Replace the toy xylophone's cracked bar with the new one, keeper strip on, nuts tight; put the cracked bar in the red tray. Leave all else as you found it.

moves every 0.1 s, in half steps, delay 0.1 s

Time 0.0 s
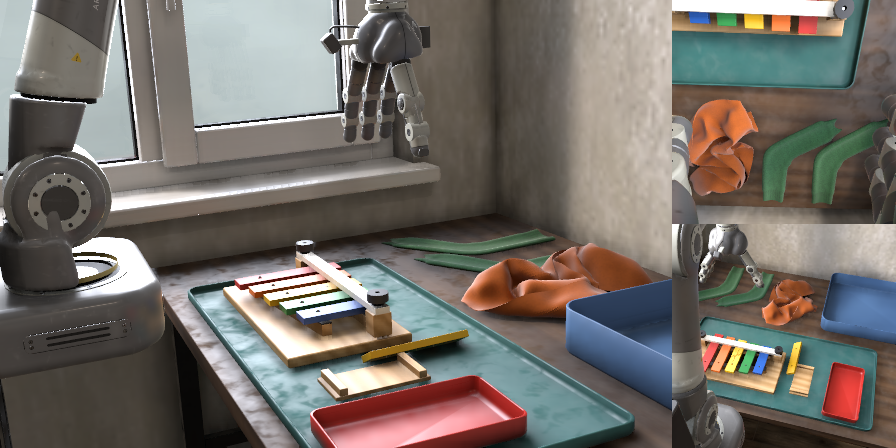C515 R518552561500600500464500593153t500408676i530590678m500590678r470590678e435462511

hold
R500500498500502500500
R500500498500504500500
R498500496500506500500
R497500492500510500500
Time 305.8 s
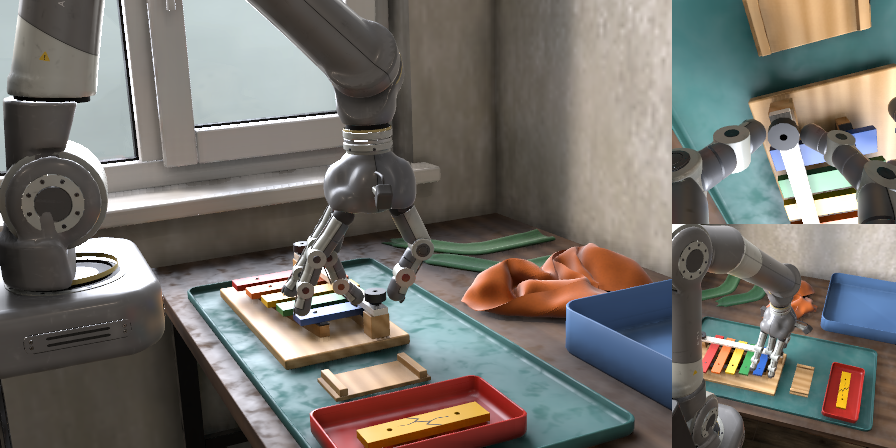C515 R507592505501600500400501491036t500469676i530601673m500528678r470607671e430460503

Ri500516489m500502500
R500500500500498500500t500499500i500514490
R500500502500492500500i500511492
R500500502500484500500
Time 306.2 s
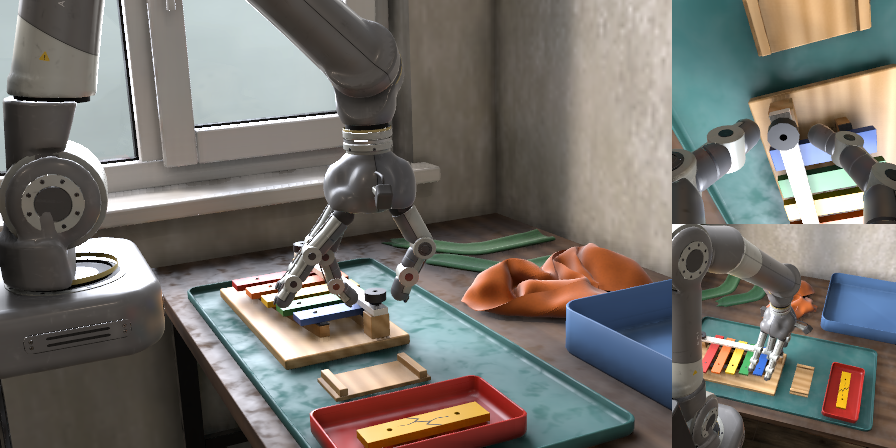C515 R507592505501600500401501489042t500467676i530621660m500532678r470614666e430460503

R500500500500468500500r500512489
R500500500500450500500i500502498
R500500500500430500500
R500500500500412500500r500508493
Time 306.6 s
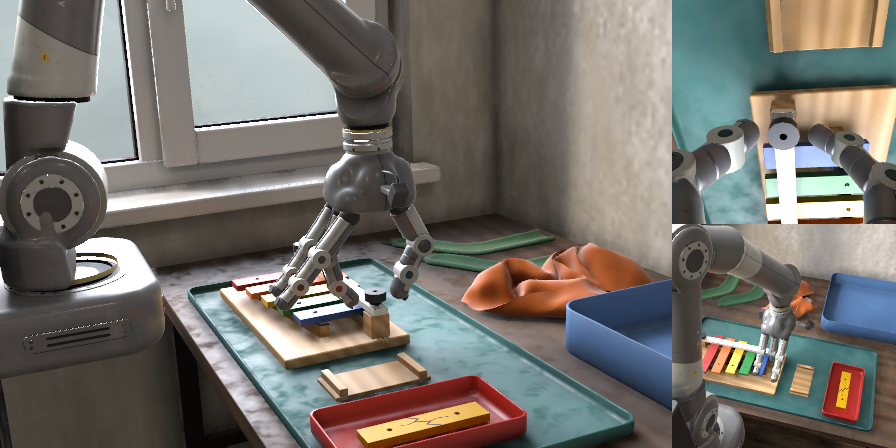C515 R507592505500600500406501466042t500466676i530623659m500532678r470618662e430460503

R500500500500406500500r500505496
R500500500500404500500r500505496
R500500500500404500500r500501499
R500498500500404500500
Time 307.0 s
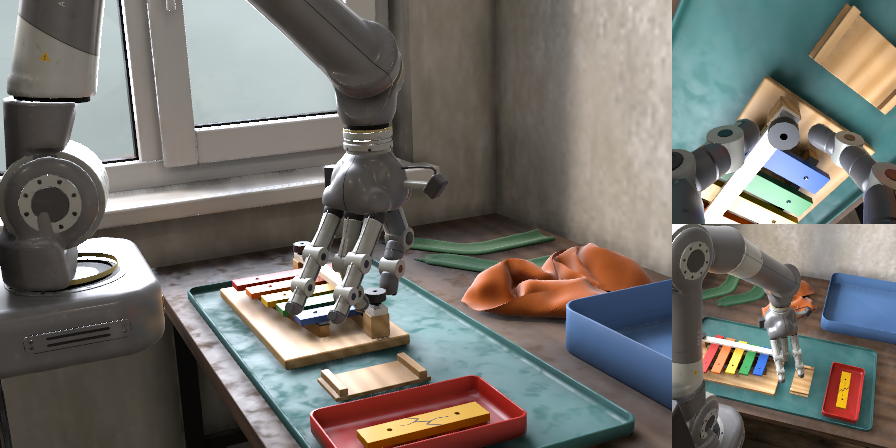C515 R507592505500600500458500409042t500466676i530623659m500532678r470625657e431460503

R500498502500406500500r500501499
R502500502500404500500
R502500500500404500500r500502498
R500500498500406500500
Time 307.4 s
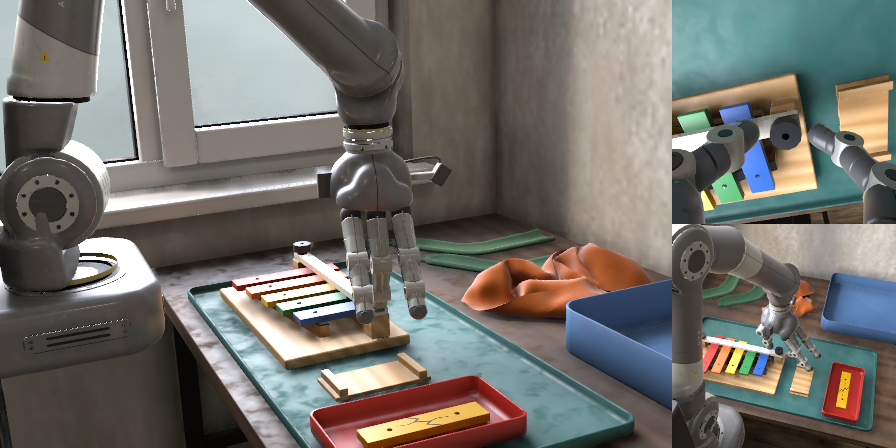C515 R507592505500600500530500405042t500466676i530623659m500532678r470623658e431460502

R500500498500406500500
R500500500500404500500
R500500500500404500500
R498498498500404500500
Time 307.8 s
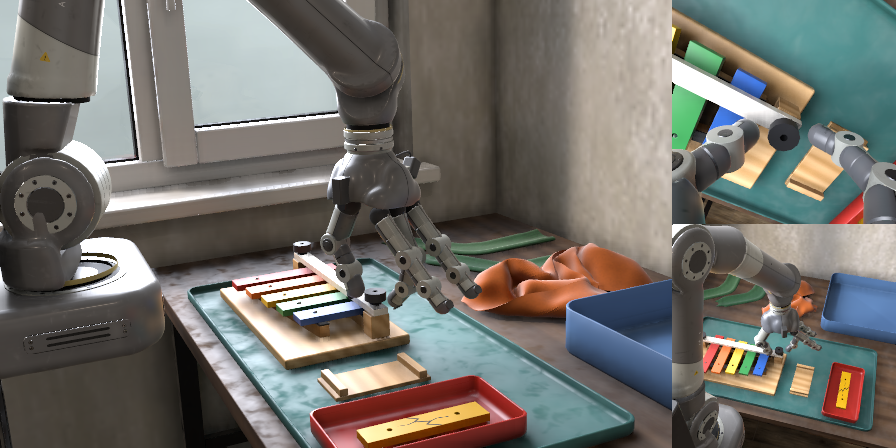C515 R507592505500600500587500450042t500466676i530623659m500532678r470623659e431460502

R498498498500404500500
R500500500500406500500
R500500500500406500500
R500500500500404500500
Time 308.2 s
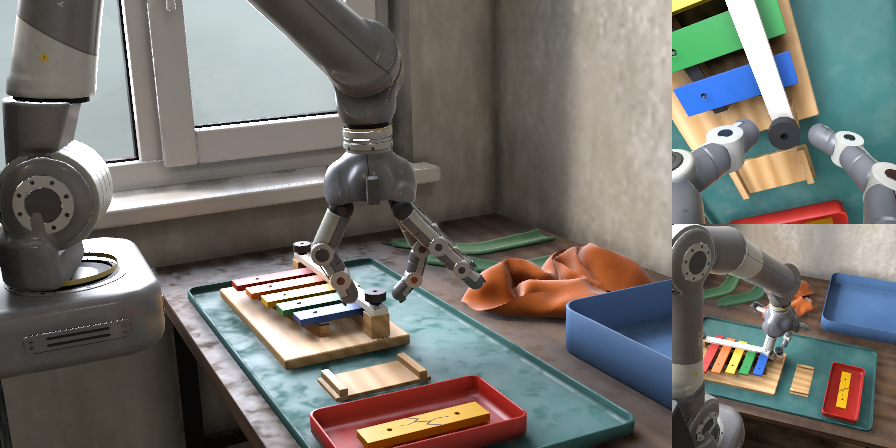C515 R507591505500600500598500521042t500466676i530623659m500532678r470623659e430460502

R500500500500404500500
R500502500498404500500
R500502500498404500500
R498500500500406500500
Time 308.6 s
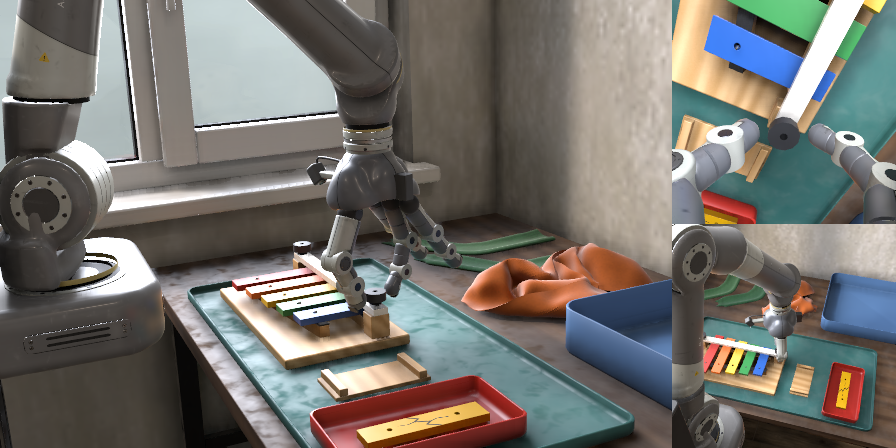C515 R508592505500600500558500582042t500466676i530623659m500532678r470623659e431460501

R500500498500406502500
R500500500500404500500
R500500500500404500500
R500500500500406500500
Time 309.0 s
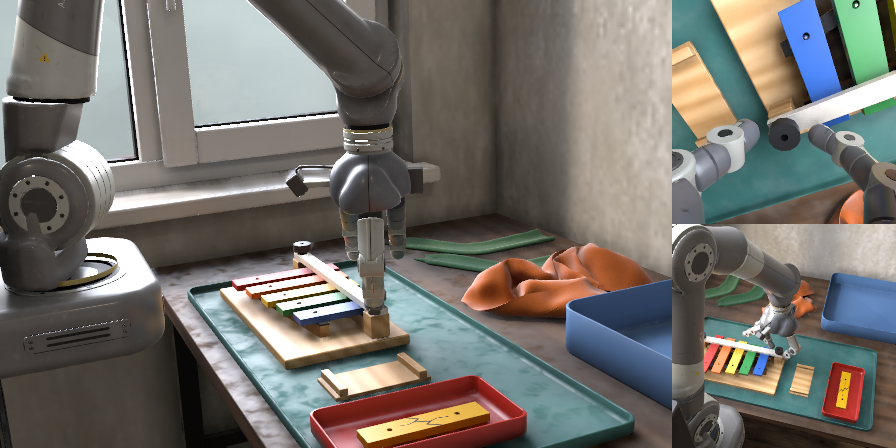C515 R508592505500600500488500599042t500466676i530623659m500532678r470623659e431460501

R502500500500406500500
R502500500500404500500
R500500500500412500500
R500500500500430500500
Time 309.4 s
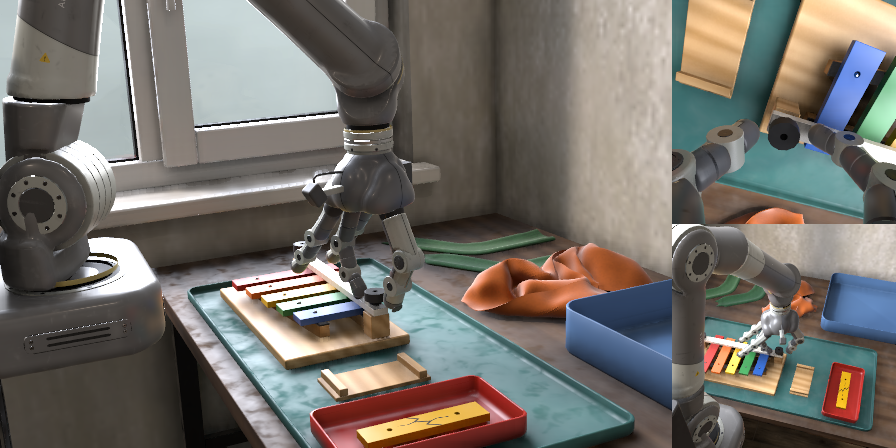C515 R507592505500600500425500566042t500466676i530623659m500532678r470623659e431460500

R500500500500454500500
R500500500500480500500
hold
hold
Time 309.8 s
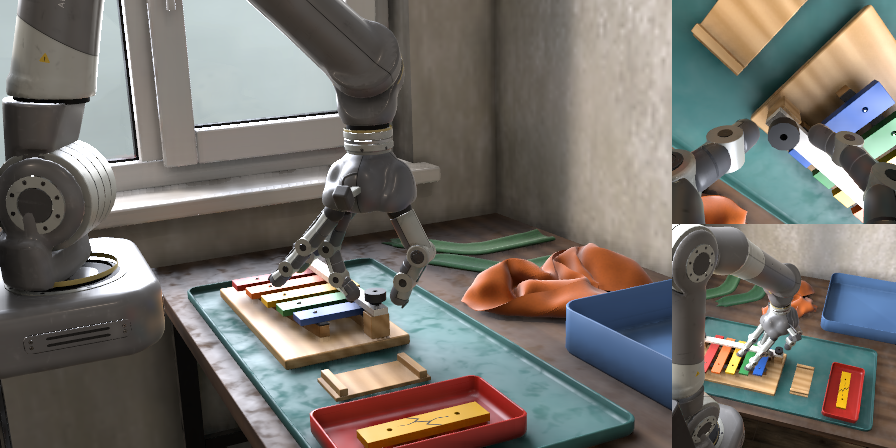C515 R507592505500600500409500541042t500466676i530623659m500532678r470623659e431460500

Rt500503500i500502498m500496500r500502498
Rt500505500m500494500
hold
Rt500505500m500494500
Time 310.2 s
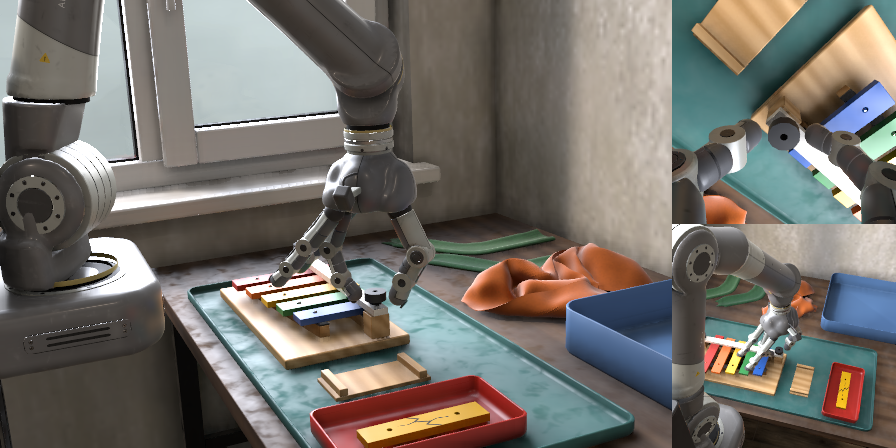C515 R507592505500600500409500542034t500470676i530622659m500527678r470622659e431460500

Rt500505500m500494500
Rt500505500m500494500
Rt500505500m500494500
Rt500505500m500500499
Rt500505498i500501499m500490496r500502498
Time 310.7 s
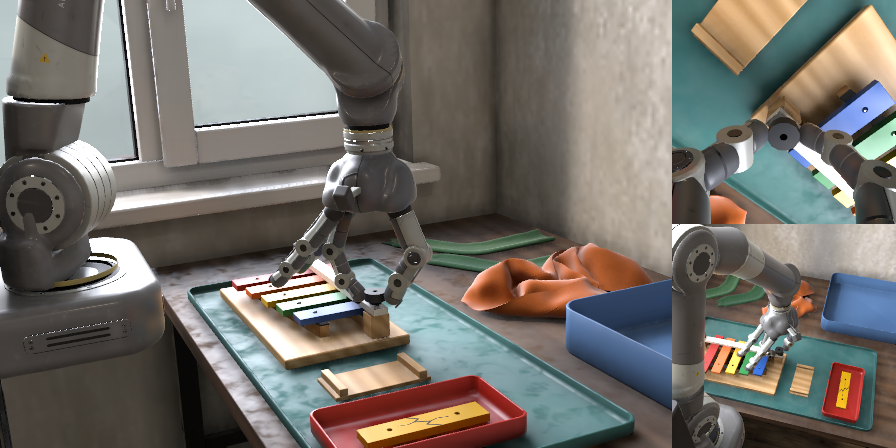C515 R507592505500600500409500542024t500475676i530622659m500523679r470622660e431460500

Rt500512495i500498502m500479491r500498501
R500500500500502500500t500518492i500494505m500469486r500494505
R500498500500518500500i500492506m500470487r500493506
R500498500500538500500i500492506r500494504
R500498500500562500500i500494504r500495503
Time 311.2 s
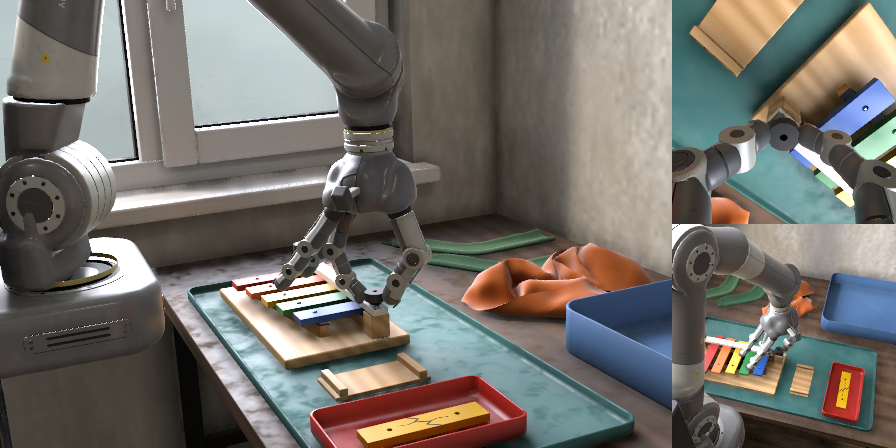C515 R507592505500600500414500551021t500477675i530613667m500521678r470614666e431460500

R500498500500584500500i500498501r500495503
R500498500500592500500r500492505
R500498500500594500500i500502498r500492505
R500498500500594500500
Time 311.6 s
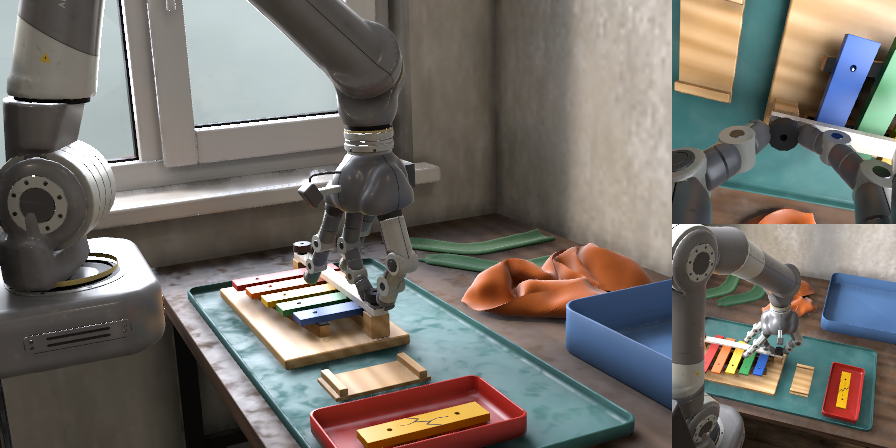C515 R508592505500600500461500592021t500477675i530604673m500521678r470606671e431460501

R500498500498592500500
R500498500498592500500r500497501
R500498500500594500500
R500498500500594500500
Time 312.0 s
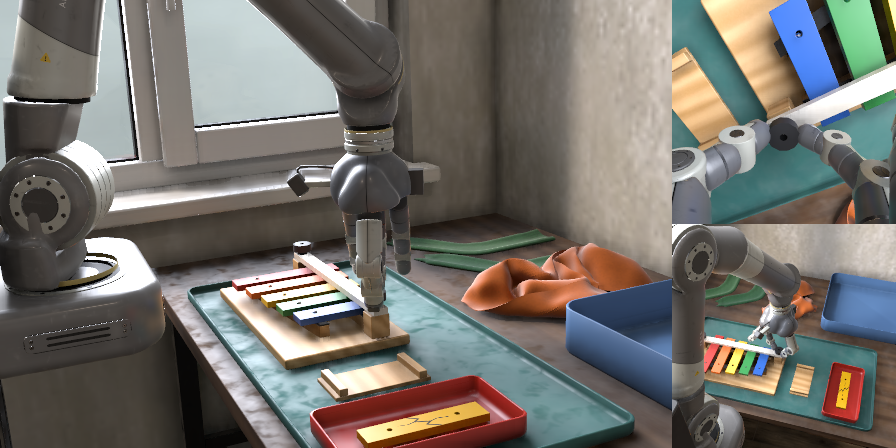C515 R508592505500600500531501595021t500476675i530602674m500520678r470600674e431460501

R498498500500594500500r500496502
R498496500500592500500
R500496500500594500500
R500498500500594500500
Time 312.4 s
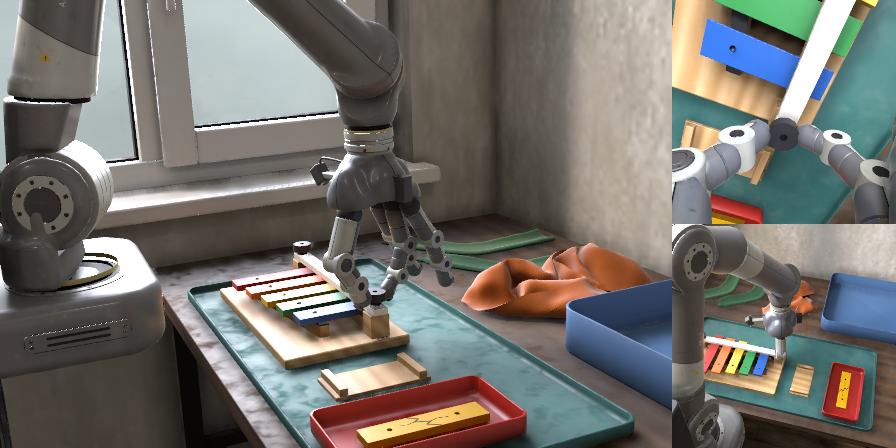C515 R507592505500600500586500551021t500476675i530602674m500520678r470597676e431460502

R500498500500594500500
R500498500500592500500
R498498500500592500500
R498498500500594500500
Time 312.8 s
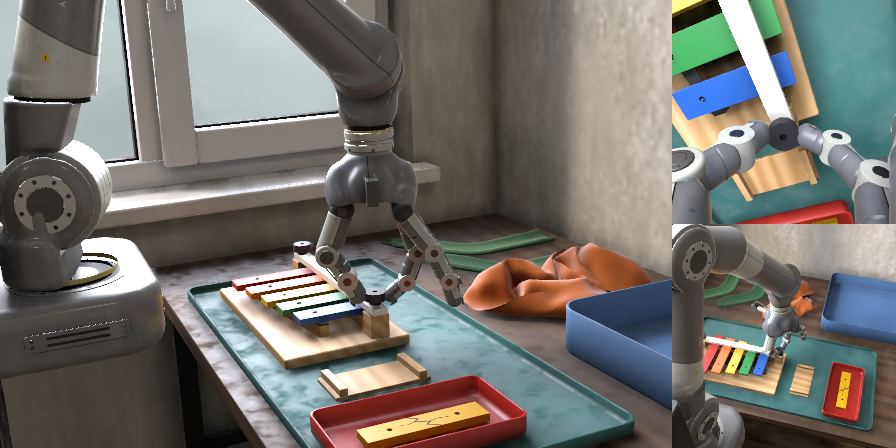C515 R507592505500600500598500482021t500476675i530602674m500520678r470596676e431460502

R498498502500594500500
R500498502500592500500
R500496502500594500500
R500498502500594500500
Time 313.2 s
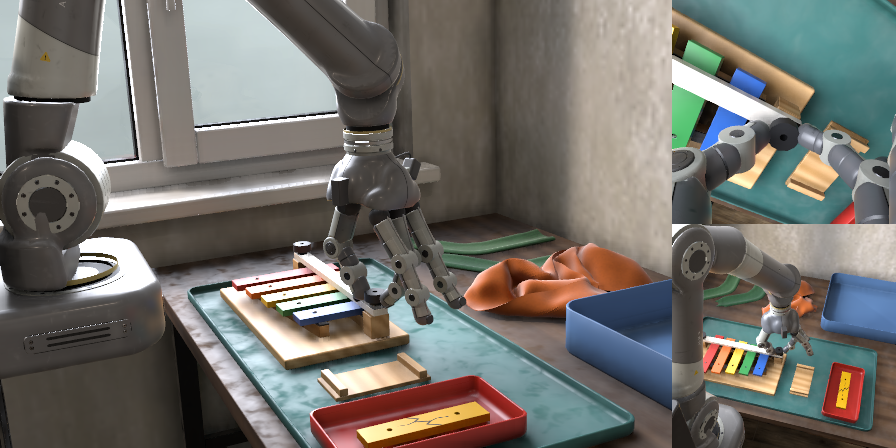C515 R507592505500600500562500422021t500476675i530602674m500521678r470596676e431460503

R498498500500594500500
R498498500500594500500
R500498500500594500500
R500498502500592500500
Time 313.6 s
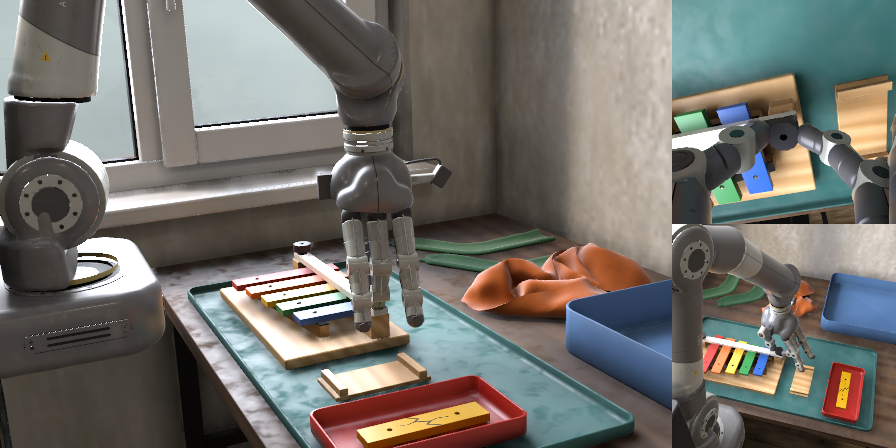C515 R507592505500600500495500400021t500476675i530602674m500520678r470596676e431460503

R500496502500592500500
R500496500500594500500
R500498500500594498500e498498494
R500498500500592498500
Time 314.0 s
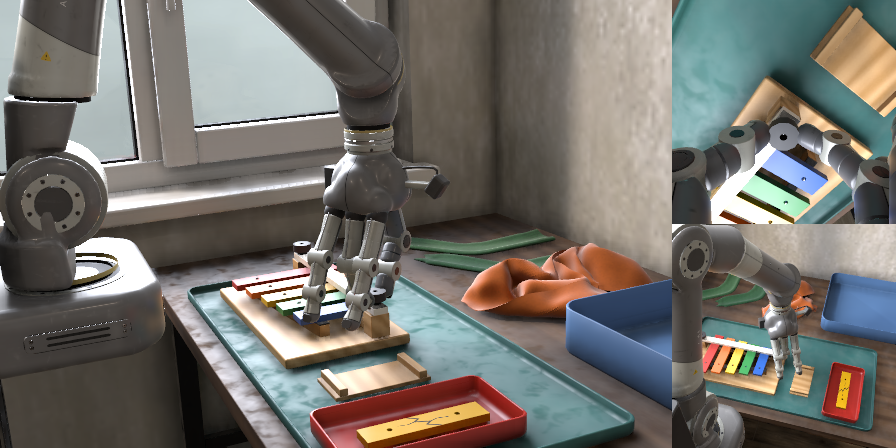C515 R507592505500600500430500429021t500476675i530602674m500520678r470596676e431460503

R498498500500590500500
R500498500500576500500
R500498500500556500500
R500498500500530500500
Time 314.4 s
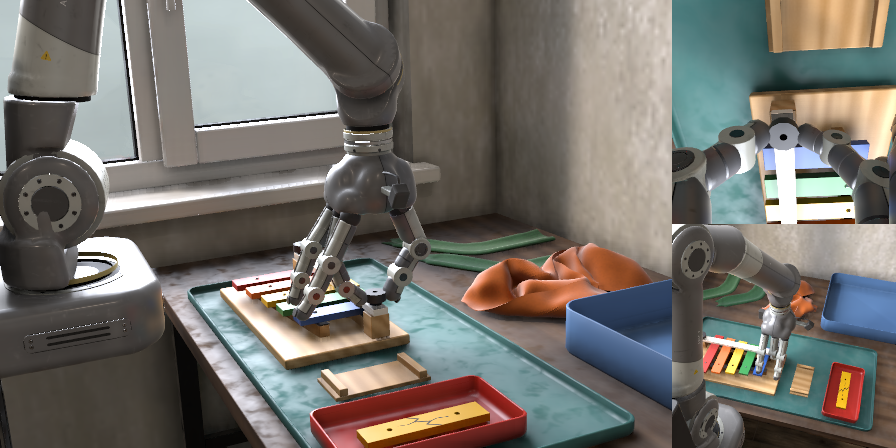C515 R507592505500600500402500483021t500476675i530602674m500520678r470596676e431460503

hold
hold
hold
hold
R500496500
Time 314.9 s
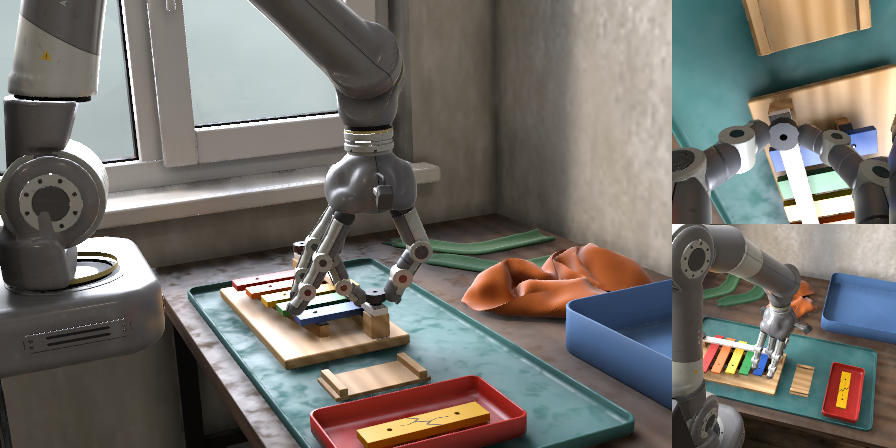C515 R507592505500600500400500490021t500476675i530602674m500520678r470596676e431460503

hold
R500496500
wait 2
Rt500510496i500504498m500484494r500499500
Rt500501500i500501500m500498500r500499500
Rt500499500m500501500r500501500
Rt500498500m500502500r500501500
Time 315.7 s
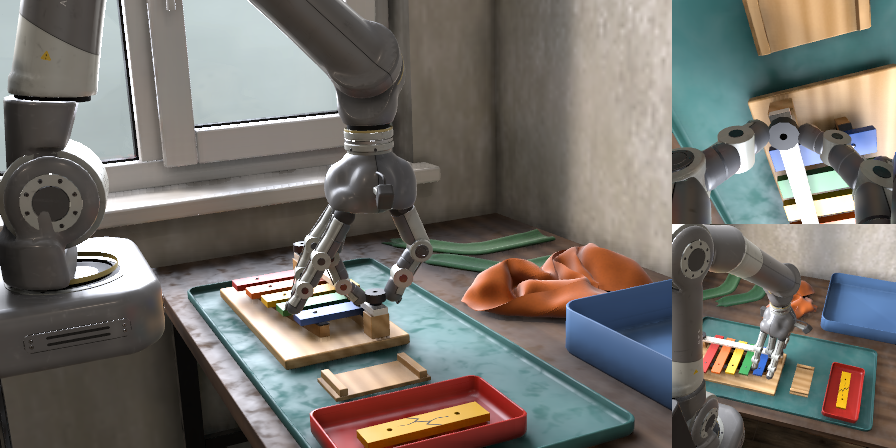C515 R507592505500600500400500490023t500475676i530603673m500522678r470595676e431460503

Rt500497499m500503499
Rt500493500i500506496m500507500r500506497
Rt500492500i500508495m500508500r500515491
Rt500494500i500514490r500521487
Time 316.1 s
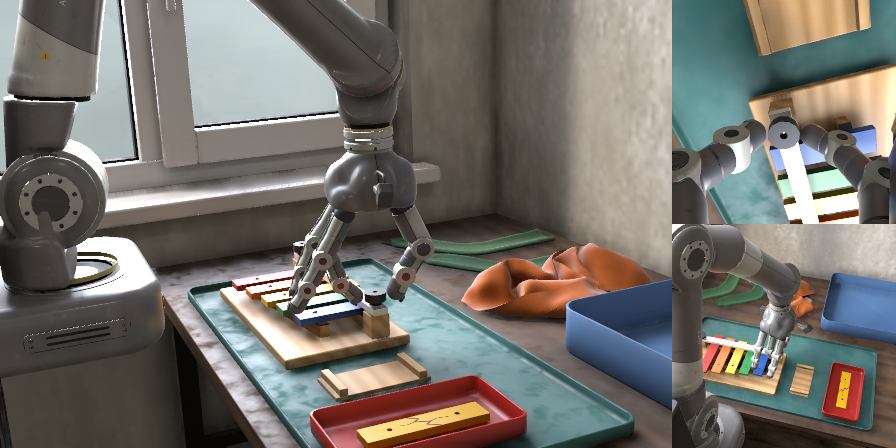C515 R507591505500600500400500490033t500471675i530602674m500527678r470599675e431460503

Ri500519486r500519487
Rr500513490
R500500500500492500500i500513490r500506494
R500500500500472500500i500506495r500505496
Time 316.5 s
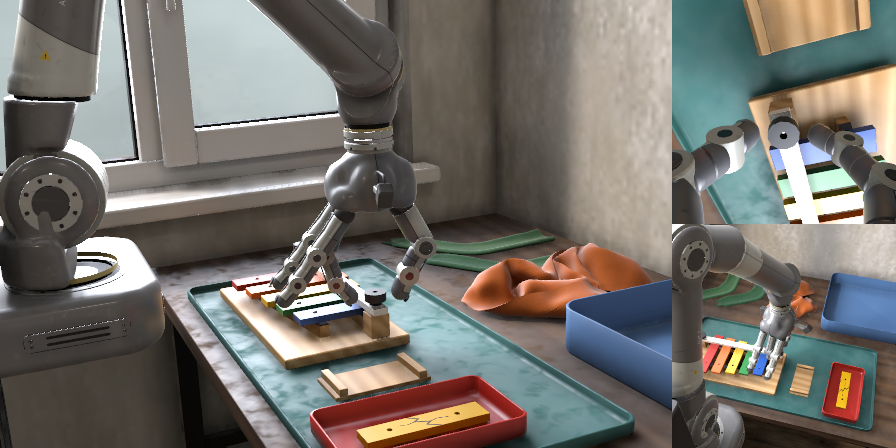C515 R507591505500600500401500488042t500466675i530618663m500531678r470619662e431460503

R500500500500446500500t500500501i500505496
R500500500500424500500i500505496
R500500500500410500500r500505496
R500500500500406500500
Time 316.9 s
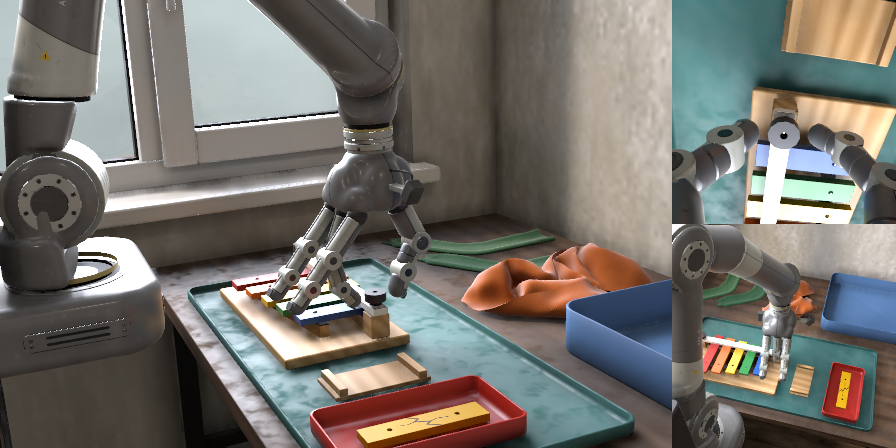C515 R507592505500600500421500439042t500466676i530623659m500531678r470623659e431460503

R500500500502404500500i500502498r500502498
R500500498502404500500
R500500498500406500500i500503497
R498498500500406500500
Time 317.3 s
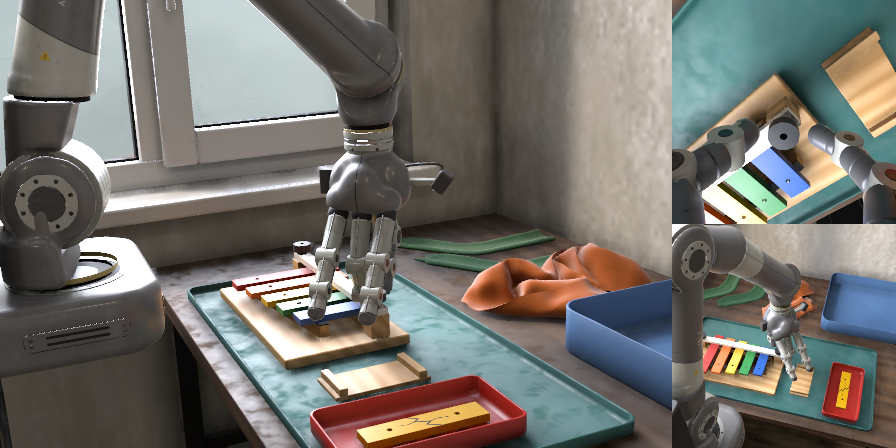C515 R507592505500600500474500403042t500466676i530622659m500531678r470625657e431460502

R498498502500406500500
R500500500500406500500
R500500500500406500500
R500500500500406500500
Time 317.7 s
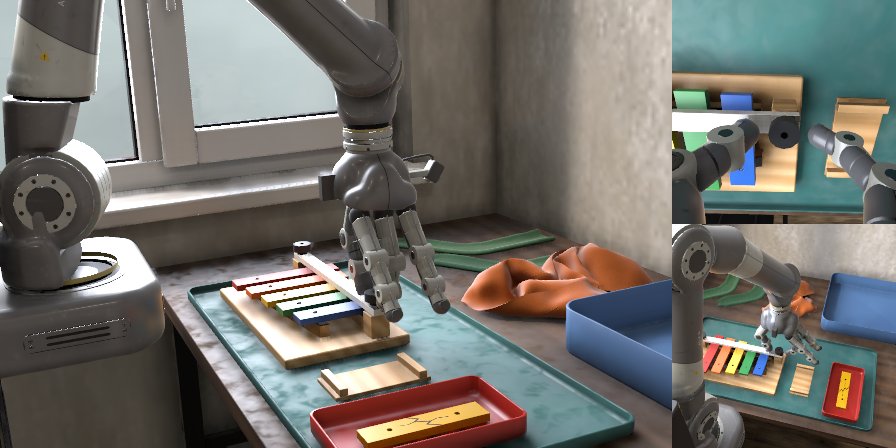C515 R507591505500600500545500411042t500466676i530622659m500531678r470625657e431460502

R500500500500406500500
R500500500500404500500
R500498500500406500500
R500498498500406500500
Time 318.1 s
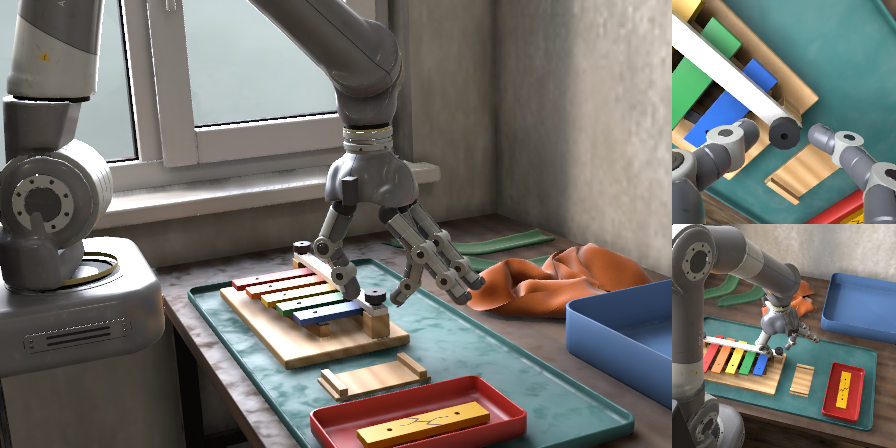C515 R507591505500600500593500464042t500466676i530622659m500531678r470625657e431460502

R500500498500406500500
R500500500500406500500
R500500500500406500500
R500500500500406500500
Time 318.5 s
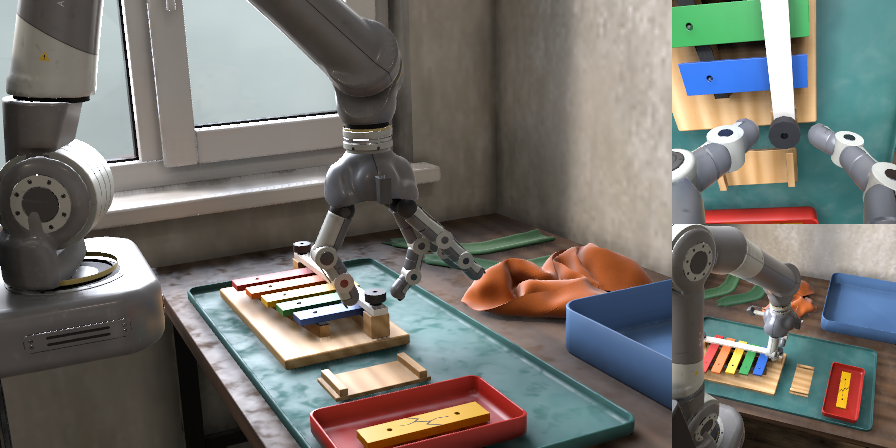C515 R507591505500600500590500543042t500466676i530622659m500531678r470625657e431460501

R500500500500406500500
R500500500500404500500
R500500500500406500500
R502500498500406500500
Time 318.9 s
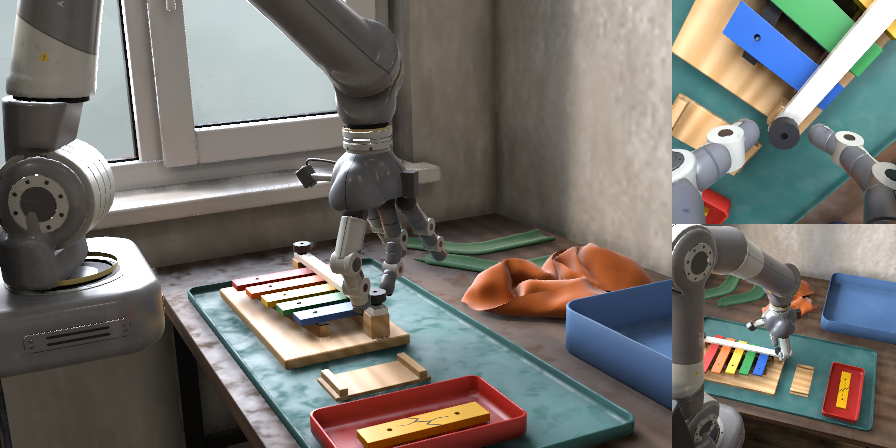C515 R507591505500600500538500592042t500466676i530622659m500531678r470625657e431460501

R500498500498406500500
R500498500498406500500
R500500500500406500500
R502502500500406500500
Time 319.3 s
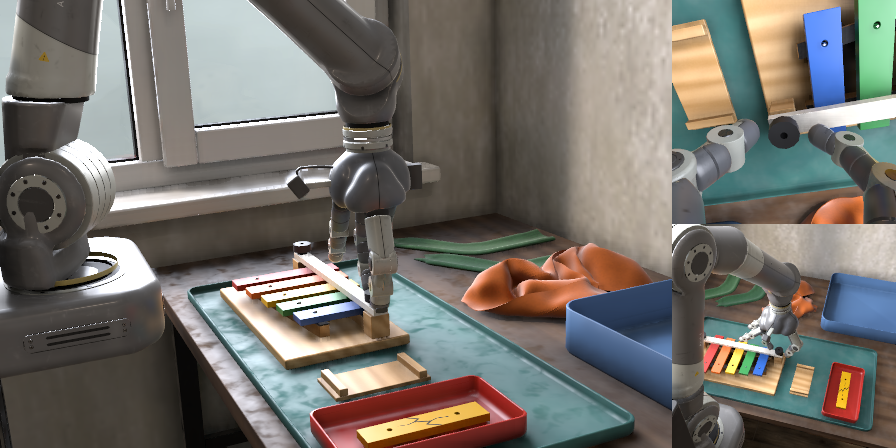C515 R508591505500600500467500594042t500466676i530622659m500531678r470625657e431460501

R500500500500406500500
R498500500500408500500
R500500500500424500500
R500500502500446500500
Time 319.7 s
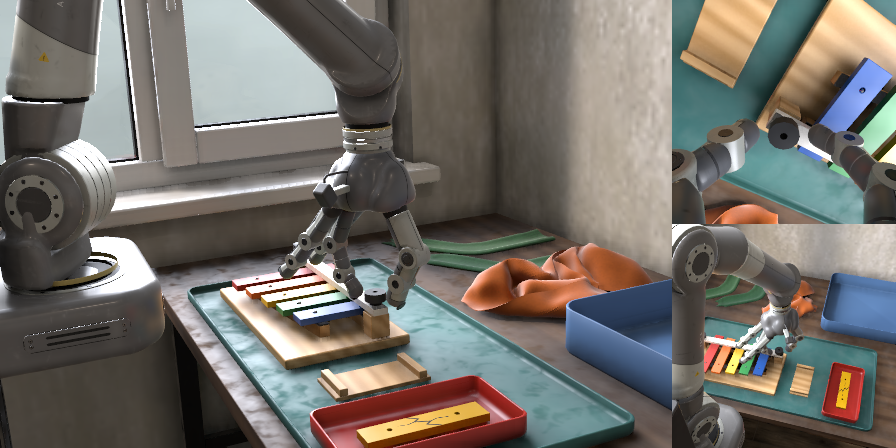C515 R507591505500600500419500558042t500466676i530622659m500531678r470625657e431460500

R500500502500472500500
R500500500500492500500
hold
hold
hold
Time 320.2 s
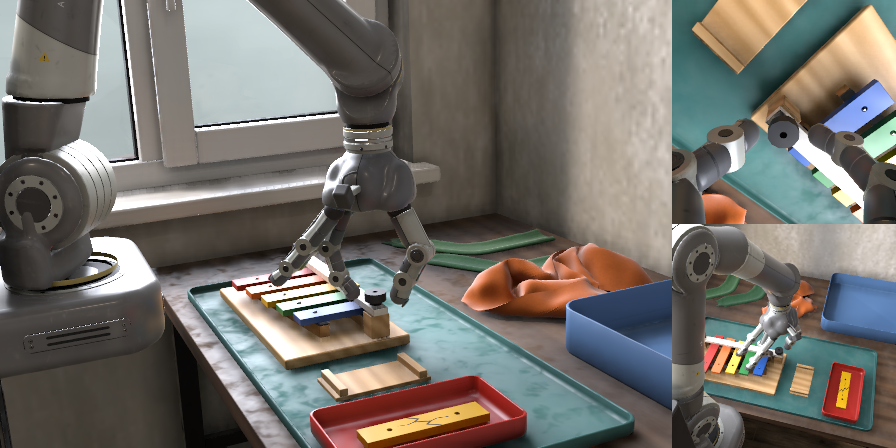C515 R507591506500600500409500542042t500466676i530622659m500531678r470625657e431460500

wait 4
Rt500506500i500502498m500495500
hold
Rt500506500m500494500
Rt500506500i500503497m500494500
Rt500506500m500494500
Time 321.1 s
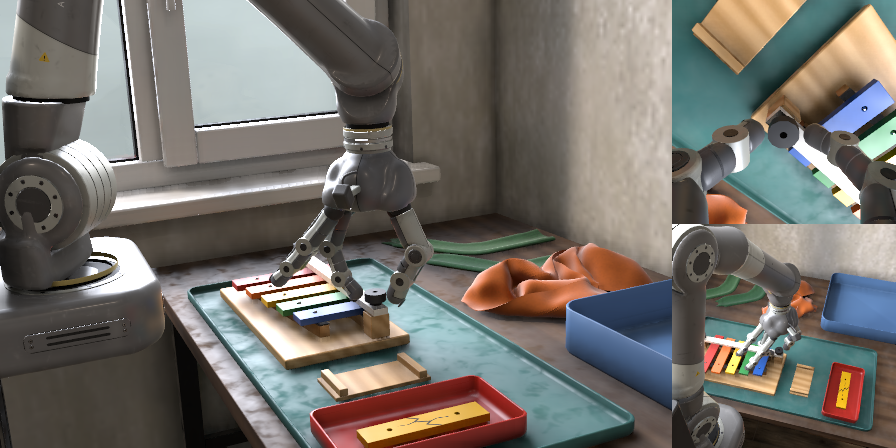C515 R507591506500600500409500542032t500471676i530621660m500527678r470625657e431460500

Rt500506500m500494500
Rt500501500m500494500
Rt500505498i500503497m500493497r500499501
Rt500512495i500500499m500483493r500494505
Rt500519492i500496503m500473487r500493506
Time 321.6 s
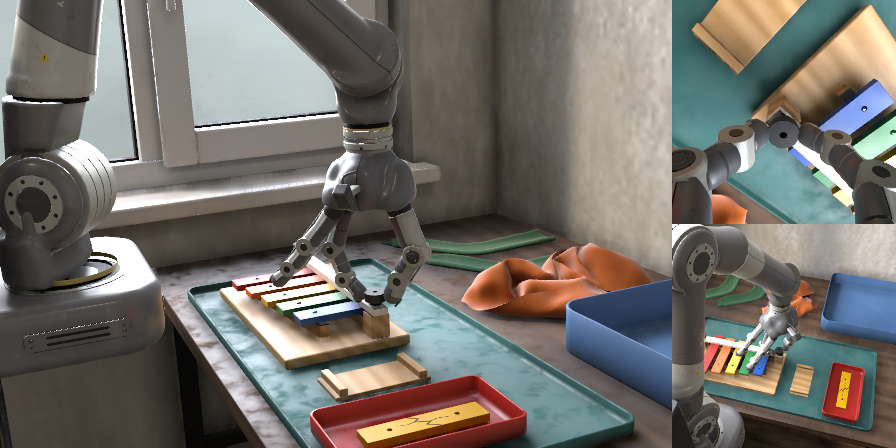C515 R507591506500600500409500542022t500476676i530620661m500521678r470623658e431460500

R500500500500510500500t500520492i500494505m500472487r500492506
R500500500500530500500i500495504m500472487r500492506
R500500500500554500500i500496503r500492506
R500500498500576500500i500496502r500492505
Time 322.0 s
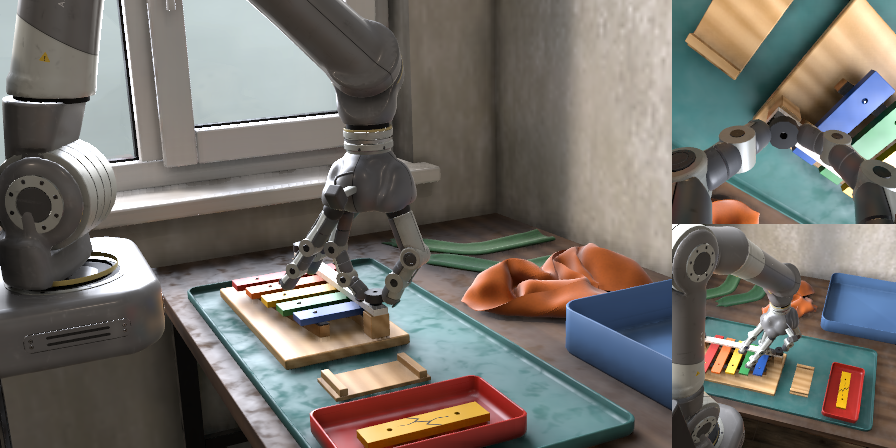C515 R508592505500600500421500562021t500477676i530612668m500521678r470613666e431460500

R500500498500588500500i500497502r500492505
R500500500500592500500i500498501r500492505
R498500500500594500500i500495503r500492505
R498500500500594500500i500495503r500492505
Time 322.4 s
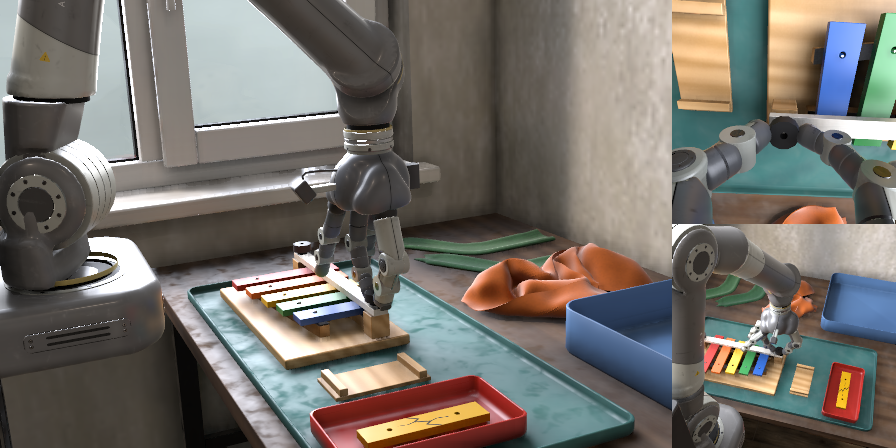C515 R508592505500600500479500598021t500477676i530607670m500521678r470604672e431460501

R498500500500594500500
R498502500500594500500i500496502
R498502500500594500500
R498500500500592500500
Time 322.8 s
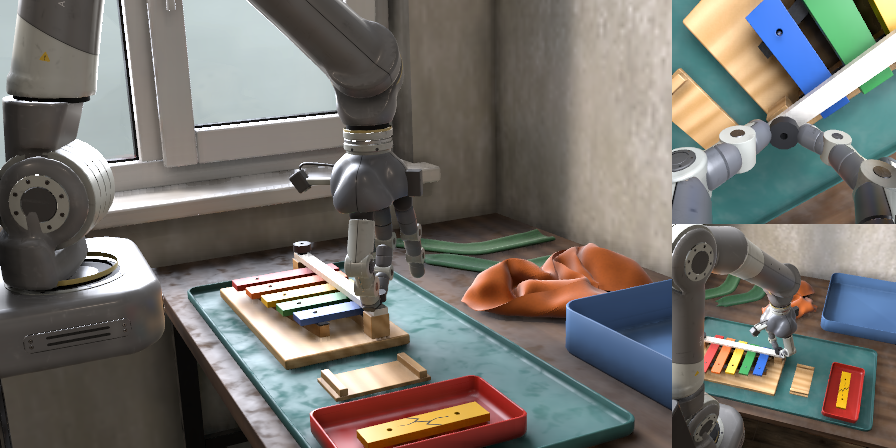C515 R508592505500600500549500587021t500477675i530602673m500521678r470598675e431460501

R498500500500592500500i500497501
R498500500500592500500
R498500500500594500500i500497501r500500499
R498500500500594500500i500496502
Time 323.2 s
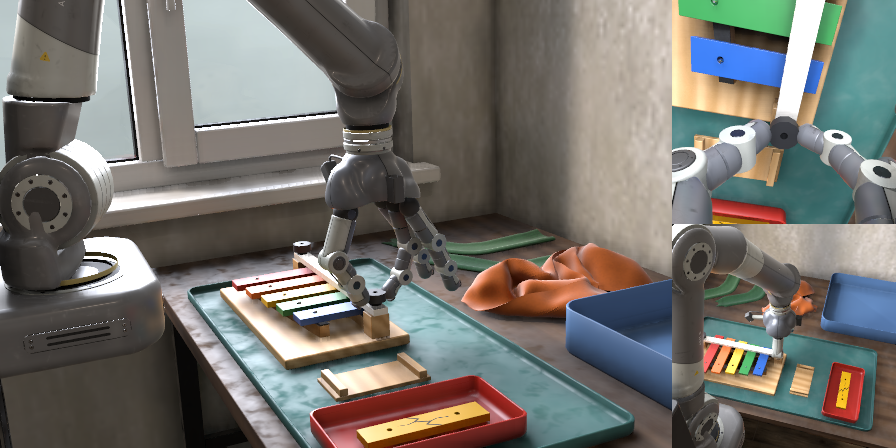C515 R507592505500600499591500542021t500477675i530599674m500521678r470598675e431460501

R498500500502594500500i500496502r500499500
R500500500502592500500r500497501
R500500502500594500500
R500500502500594500500
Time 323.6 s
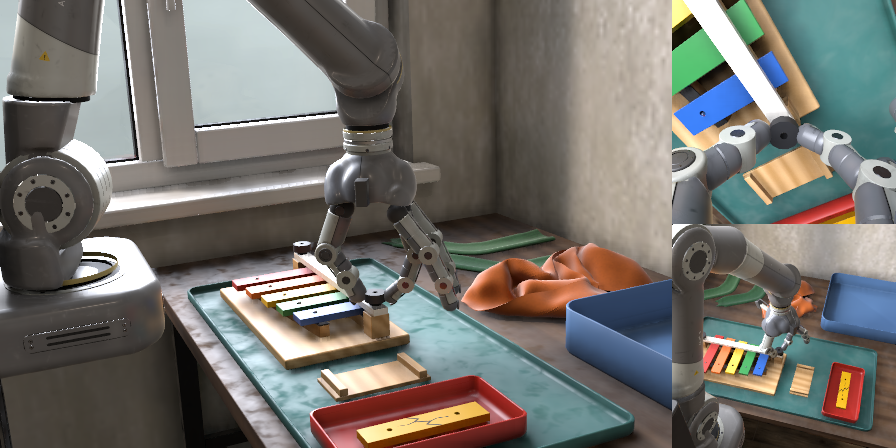C515 R507592505500600500596500471021t500477676i530595676m500521678r470596676e431460502

R500500500500592500500
R500500500500592500500
R500500500500594500500
R500500500500594500500
